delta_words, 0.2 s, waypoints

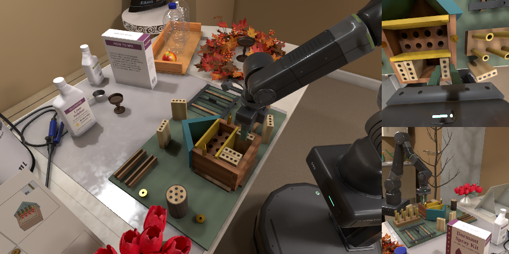R 160 547 485, 0 100 0, 56 0 83, 23. Camera 671, -2 73 69, 100 2 0

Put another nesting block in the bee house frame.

R right 5 up 15 open 13
